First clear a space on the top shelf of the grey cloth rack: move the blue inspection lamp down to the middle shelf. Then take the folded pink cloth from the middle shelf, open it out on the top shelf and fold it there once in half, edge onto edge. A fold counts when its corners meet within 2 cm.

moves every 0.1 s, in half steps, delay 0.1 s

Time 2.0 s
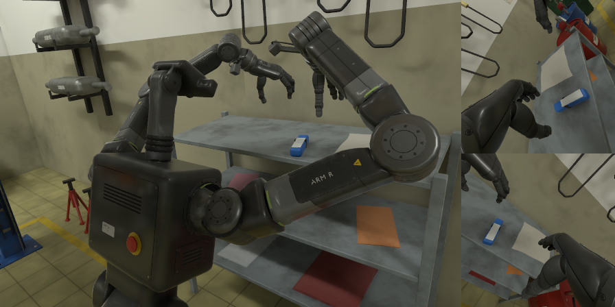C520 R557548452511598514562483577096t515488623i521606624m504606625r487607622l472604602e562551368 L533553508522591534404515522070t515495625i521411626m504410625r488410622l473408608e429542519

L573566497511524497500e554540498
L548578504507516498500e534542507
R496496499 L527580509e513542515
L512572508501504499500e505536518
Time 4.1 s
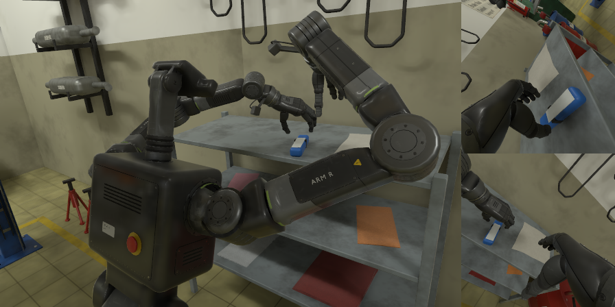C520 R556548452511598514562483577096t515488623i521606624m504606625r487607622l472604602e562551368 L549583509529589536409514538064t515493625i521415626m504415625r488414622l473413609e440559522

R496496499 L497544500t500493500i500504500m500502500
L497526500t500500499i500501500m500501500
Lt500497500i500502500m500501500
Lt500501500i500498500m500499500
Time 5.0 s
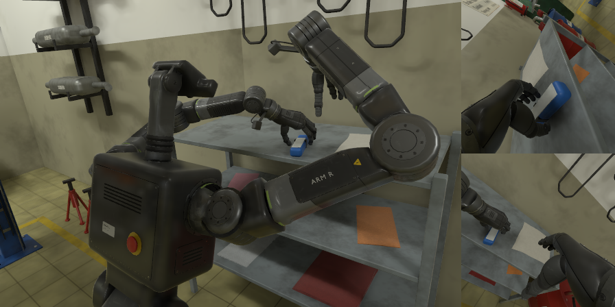C520 R556548452511598514562483577096t515488623i521606624m504606625r487607622l472604602e562551368 L549593509529589536409514538058t515490625i521417626m504417625r488416622l473415609e439564525

Lt500496500i500505500m500505500r500505500l500504500
Lt500496500i500505500m500505500r500505500l500504500
Lt500496500i500506500m500505500r500505500l500504500
Lt500496500i500506500m500505500r500505500l500504500
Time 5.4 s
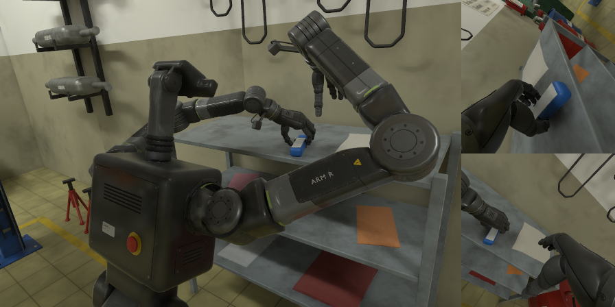C520 R556548452511598514562483577096t515488623i521606624m504606625r487607622l472604602e562551368 L549593509529589536409514538045t515484625i521424626m504424625r488423622l473421609e439564525

Lt500496500i500506500m500505500r500505500l500504500
Lt500495500i500506500m500499500r500505500l500504500
Lt500492498i500505499m500502499r500506500l500507500
Lt502475493i500513496m500507497
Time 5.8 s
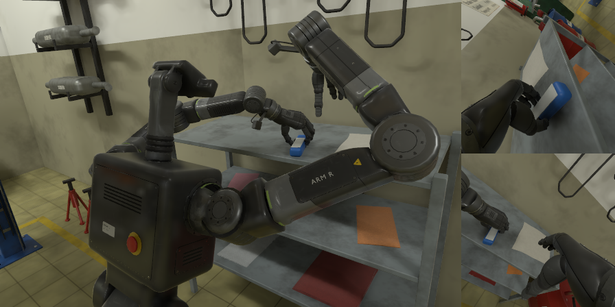C520 R556548452511598514562483577096t515488623i521606624m504606625r487607622l472604602e562551368 L549593509529589536409514538038t515481625i521429626m504428626r488429622l473426609e439564524

Lt504460485i499521493m500512496
Lt504457482i499524491m500512496
Li499526491m500514496r500501500l500502500
Lr500502500
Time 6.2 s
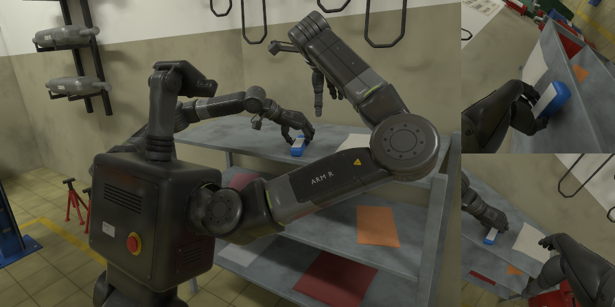C520 R556548452511598514562483577096t515488623i521606624m504606625r487607622l472604602e562551368 L549593509529589536409514538034t515478624i521429625m504428625r488434622l473432609e439564525

Li499527491m501515496
hold
L497492497e500492497
L497468497e501482493
L493438496499500499500e501472490
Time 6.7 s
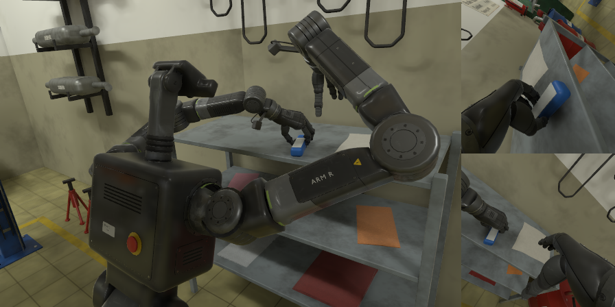C520 R556548452511598514562483577096t515488623i521606624m504606625r487607622l472604602e562551368 L549592509529589536409514538034t515477624i520429626m504428626r488436622l472433609e439564524

L474420490493504499500e487472496
L448420479487506502500
L422444466480510501500
L404474457475512501500
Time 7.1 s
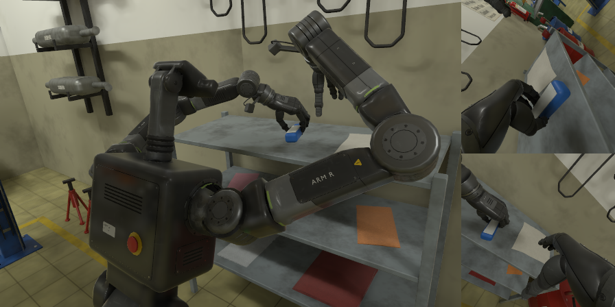C520 R556548452510598514562482577096t515488623i521606624m504606625r487607622l472604602e562551368 L543578506529591530410516540034t515477624i520428626m504428626r488436622l472433609e436558524

L395498454470512502500
L394504453470512502500e422528531
L395504451472514504500e422526525
L395504449472514504500e423530521
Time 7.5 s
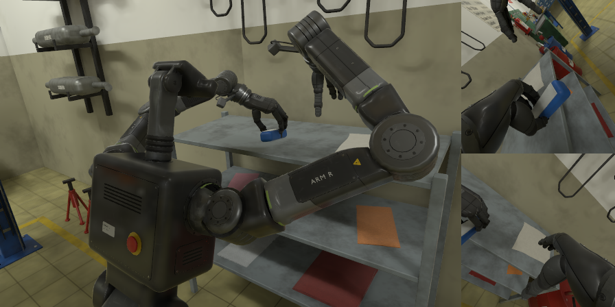C520 R556548452510598514562483577096t515488623i521606624m504606625r487607622l472604602e562551368 L523578496530595510413523544034t515477624i520428626m504428626r488436622l472433609e422562530

L396508450470514502500e423538518
L398520454472514501500
L411548464479512497500
L433576476486508492500
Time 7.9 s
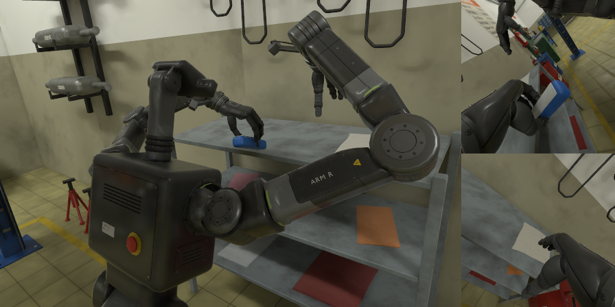C520 R556548452511598514562482577096t515488623i521606624m504606625r487607622l472604602e562551368 L503581487529595490417531547034t515477624i520429626m504428626r488436622l473433609e405568534

L463598490495504487500
L487610502504500484500e453566500
L503612508508500483500e467558497
L509614511511498483500
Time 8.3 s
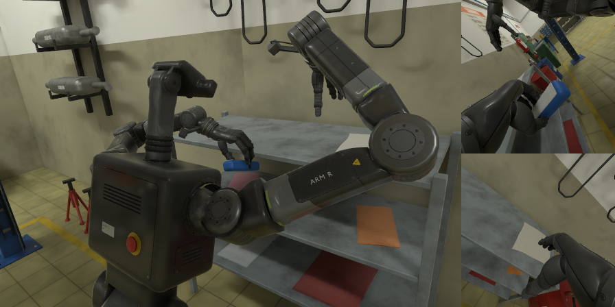C520 R556548452511598514562483577096t515488623i521606624m504606625r487607622l472604602e562551368 L497600485538592488421539548034t515477624i520429626m504428626r488436622l473433609e393582536

L510610512511498483500
L510612512512496481500
L513612515514494483500t504460483m500515494
L516610521514492485500
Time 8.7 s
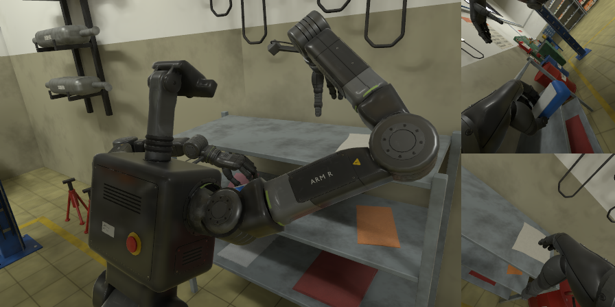C520 R556548452511598514562483577096t515488623i521606624m504606625r487607622l472604602e562551368 L500623488549587495426545550034t515477624i520429626m504428626r488436622l473433609e388595535

L522600532512484492500
L527586544513474498500
L532566551513466504500
L533546555512462508500
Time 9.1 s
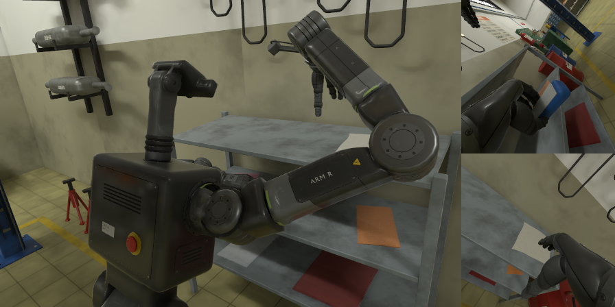C520 R556548452511598514562483577096t515488623i521606624m504606625r487607622l472604602e562551368 L505643496552585509422544544034t515477624i520429626m504428625r488436622l473433609e388610531

L532530557509462511500
L530520556508462512500
L530514556506462514500
L530514553506462514500
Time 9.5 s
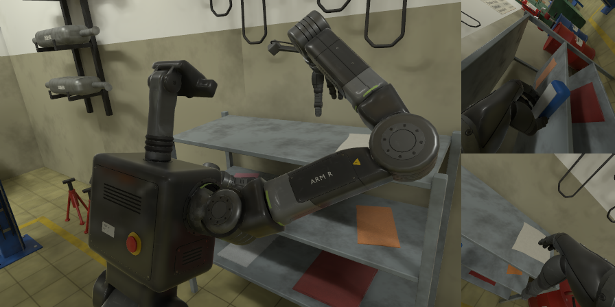C520 R556548452511598514562483577096t515488623i521606624m504606625r487607622l472604602e562551368 L512650508541587526410535524034t515477624i520429626m504428625r488436622l473433609e395621528

L530512553506462514500e562512498
L530512553506462514500e566508496
L532512554508462515500e569504493
L532514554506464514500e569504490
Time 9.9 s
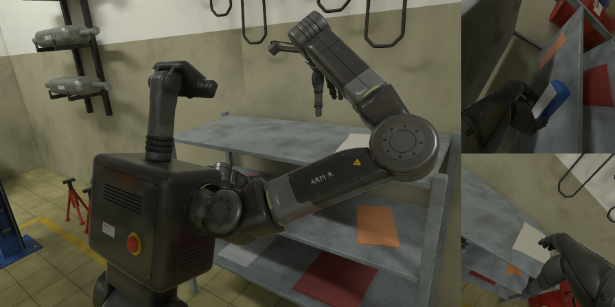C520 R556548452511598514562483577096t515488623i521606624m504606625r487607622l472604602e562551368 L517654519524589538403525501034t515477624i520429626m504428625r488436622l473433609e407624527

L529518551506466514500
L527524547505468513500
L521534536505474510500
L514544526504482507500
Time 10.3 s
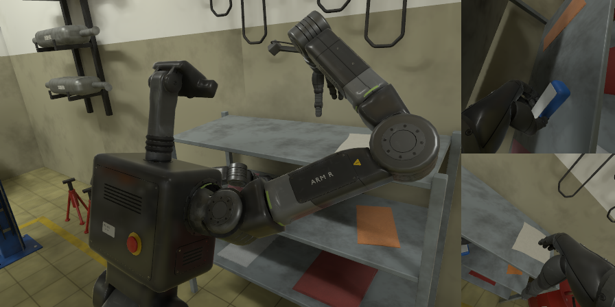C520 R556548452511598514562483577096t515488623i521606624m504606625r487607622l472604602e562551368 L523659529506589544403516479034t515477624i520429626m504428625r488436622l473433609e420625525

L505544513502490504500
L502534504
L497518500
hold
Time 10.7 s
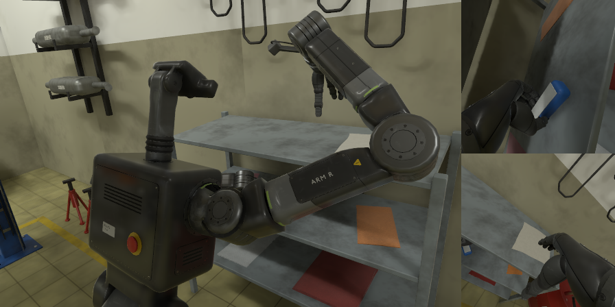C520 R556548452511598514562483577096t515488623i521606624m504606625r487607622l472604602e562551368 L524667531500589545405514473034t515477624i520429626m504428625r488436621l473433609e424629522

L499498499501500499500
hold
Lt503460483
hold
L497500500t501479494i501515496m500508497
L497502500t501500500i500501500m500501500
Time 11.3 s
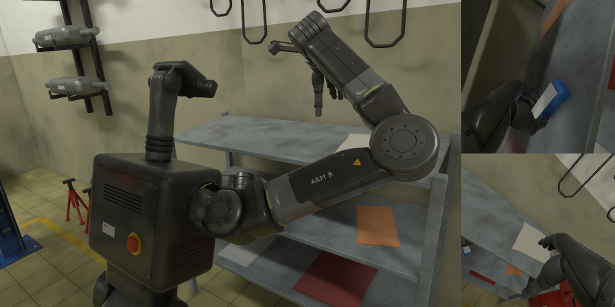C520 R556548452511598514562483577096t515488623i521606624m504606625r487607622l472604602e562551368 L524667531500589546405514473034t515477624i520429626m504428625r488436621l473433609e424629521

Lt500501500i500499500m500499500r500499500l500499500
Lt500501500i499498500m500499500r500498500l500498500
Lt500501500i500498500m500498500r500497500l500497500
Lt501502500i500498500m500498500r500496500l500496500
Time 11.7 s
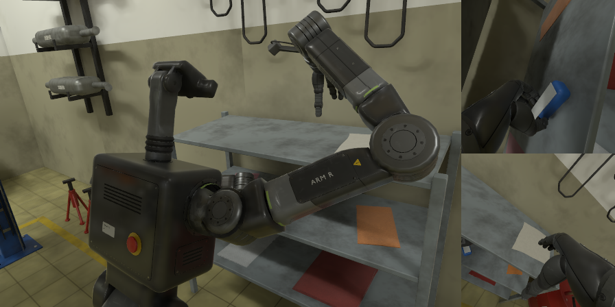C520 R556548452511598514562483577096t515488623i521606624m504606625r487607622l472604602e562551368 L524668531501589546405514473039t515479624i520426626m504426626r488435621l472433609e424629521

Lt501509500i500493500m500492500r500488500l500488500
Lt500511500i501491499m500490499r500483500l501487500
L499492499500500497500t500507500i501494499m500494499r500487500
L497474500502500489500i501498500m500499500r500494500l500494500
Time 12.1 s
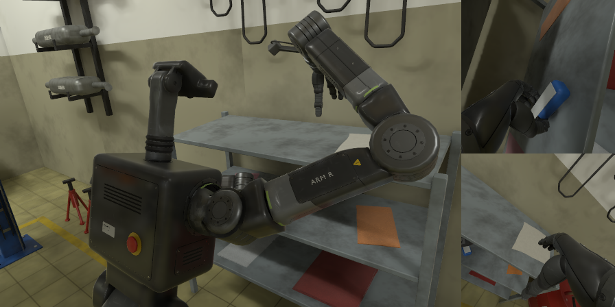C520 R556548452511598514562483577096t515488623i521606624m504606625r487607622l472604602e562551368 L524668531501589546405514474053t516487624i520419626m504418626r488423622l473421610e423629521

L493452502506500479500m500502500r500499500e475496509
L483438512510494471500e464496510
L473440526510488471500t500499500
L454462547508476480500
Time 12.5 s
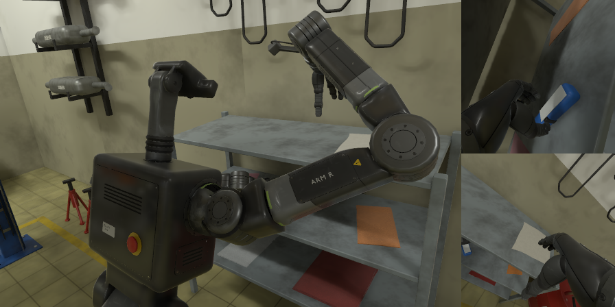C520 R556548452511598514562483577096t515488623i521606624m504606625r487607622l472604602e562551368 L524660532511586549407527473057t515489624i521417626m504418625r488417622l473415610e419629523

L439486566505468488500
L432496573503462494500
L429498576503460497500e470502502
L430498575504460498500e477496504
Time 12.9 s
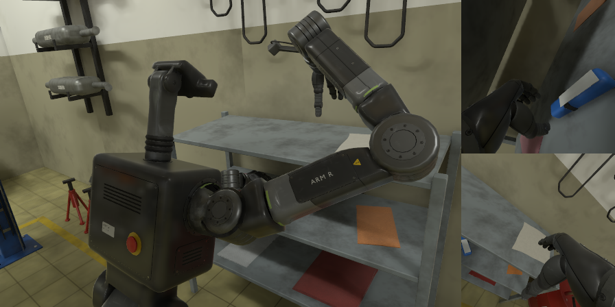C520 R556548452511598514562483577096t515488623i521606624m504606625r487607622l472604602e562551368 L513656544509583554418537457056t516489624i521417626m504418625r488417622l473415610e410631523

L435502573503460500500e483496503
L436504572502460504500
L437508570500462508500
L440508570498462511500
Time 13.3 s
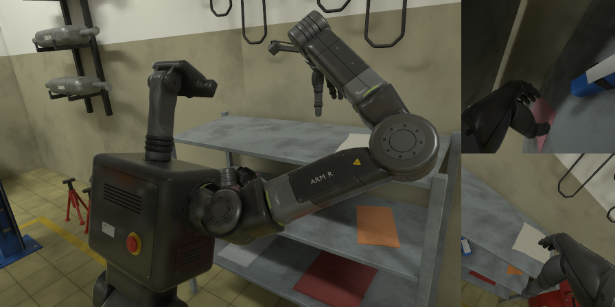C520 R556548452511598514562482577096t515488623i521606624m504606625r487607622l472604602e562551368 L500656559494583556432538437056t516489624i521417626m504418625r488417622l473415610e406630524

L444510566496464513500
L446508564496464516500e519488506
L447512563496464516500e521486506
L448510561498466514500
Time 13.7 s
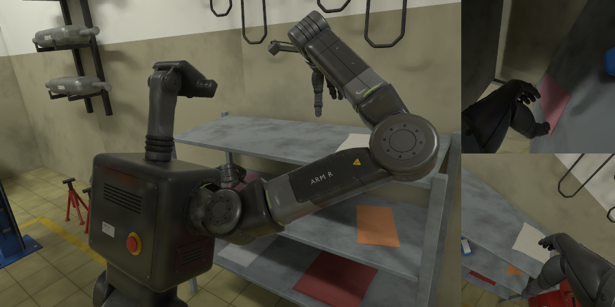C520 R556548452511598514562483577096t515488623i521606624m504606625r487607622l472604602e562551368 L488659573473582550448531421056t516489624i521417626m504418625r488417622l473415610e408629524

L452510554498470514500
L461506545498476511500
L470504535499480507500
L482502519
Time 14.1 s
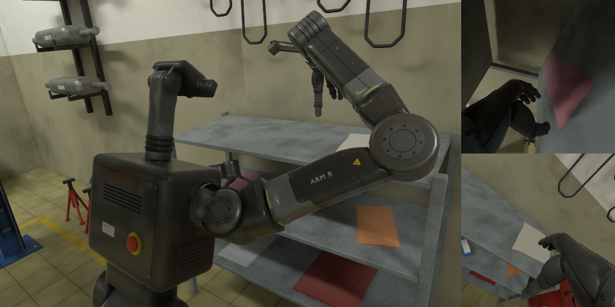C520 R556548452511598514562483577096t515488623i521606624m504606625r487607622l472604602e562551368 L478661584456580541463525411056t516489624i521417626m504418625r488417622l473415610e412627525

L492500506500496503500
hold
hold
hold
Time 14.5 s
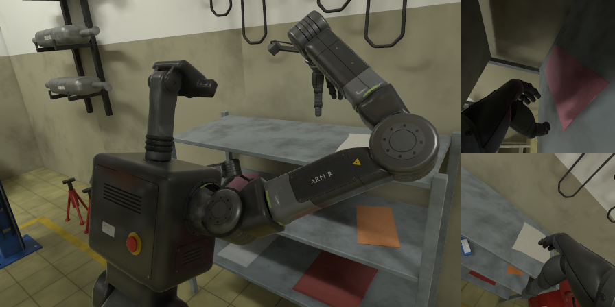C520 R556548452511598514562483577096t515488623i521606624m504606625r487607622l472604602e562551368 L476661586452579538467524409056t516489624i521417626m504418625r488417622l473415610e414627525

hold
hold
L501498499
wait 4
Lt499503501i499496501m500506498r500502500
Lt499510502i497488501m501522488r500517494l501509500
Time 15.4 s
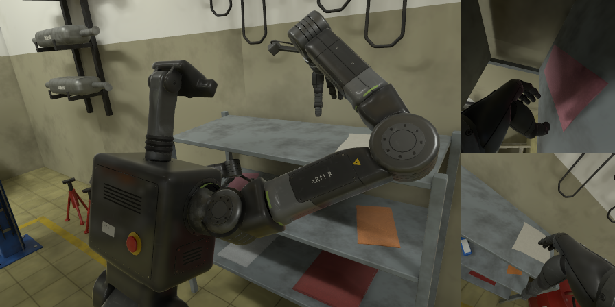C520 R556548452511598514562483577096t515488623i521606624m504606625r487607622l472604602e562551368 L476662586452579538467524409056t516489624i521417626m504418625r488417622l473415610e414627525

Lt500518500i496482499m501533470r501534478l504530492
Lt500519498i495483497m502529458r502538455l507545469
Lm501515468r502523454l505533455
Lm501504485l502513463
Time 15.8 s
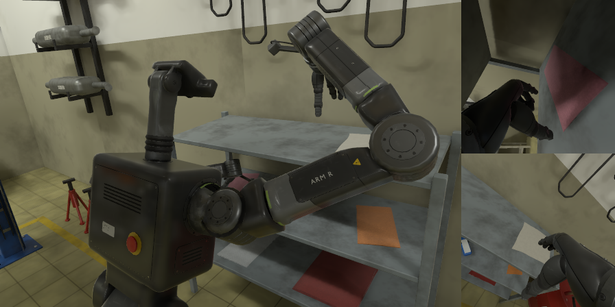C520 R556548452511598514562483577096t515488623i521606624m504606625r487607622l472604602e562551368 L476662586452579538467524409066t515506625i517399625m505452594r489453596l477449599e414627525

Lm501502493l500500481
Lm500500495l500499494
Lt500493501i500503501r500500499l500499497
L501504501494496500500t500487501i500508501
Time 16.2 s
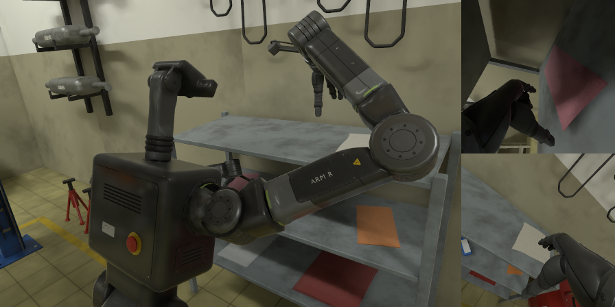C520 R556548452511598514562483577096t515488623i521606624m504606625r487607622l472604602e562551368 L476662586452579538467524409071t515512623i515394624m506457576r490460567l479461561e414627525

L503510503490494502500t500485501i500511502
L506512503487494502500t500488500i500512500
L504510501487494502500t500488500i500512500
L504510501489494500500t500488500i500511500
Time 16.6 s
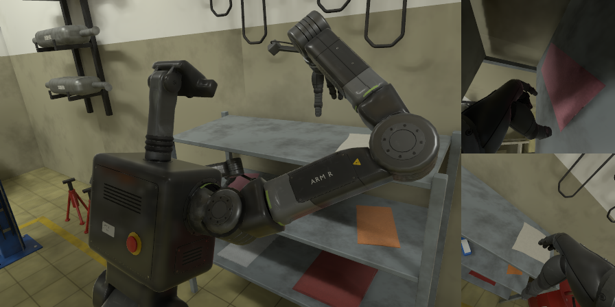C520 R556548452511598514562483577096t515488623i521606624m504606625r487607622l472604602e562551368 L477664586450580532469519407049t515496624i515407626m506456574r490460566l478461559e417626525

L503512503489492500500t500494500i500512500
L503512503489494500500t500496500i500505500
L504510501490494502500t500498500i500505500
L503508500492496500500t500495500i500505500m500500499r500499499
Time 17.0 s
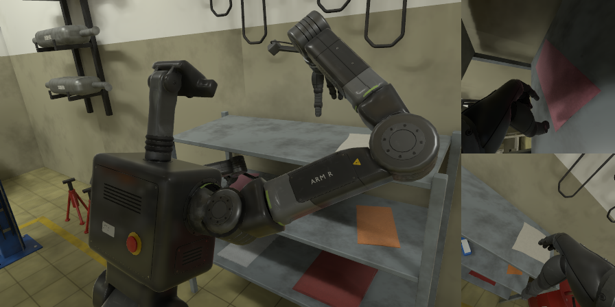C520 R556548452511598514562483577096t515488623i521606624m504606625r487607622l472604602e562551368 L478666587448582523474511404032t515486624i515421625m506456574r490460566l478461559e422626524

L503506500494496500500t501484497i501517497m500500497r500500497l501500498
L500506503494498500500t500498500i500503500m501500500r501500500l501500500
L501508501496498502500t500505500i500495500m500500501r500500501
L500506500497498500500m500500502
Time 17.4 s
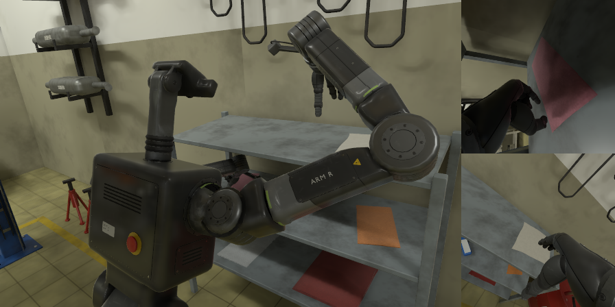C520 R556548452511598514562483577096t515488623i521606624m504606625r487607622l472604602e562551368 L479668587447583518476506403016t515475623i516432624m506456572r490460565l479461558e425625523

L499504499
L497502500
hold
hold
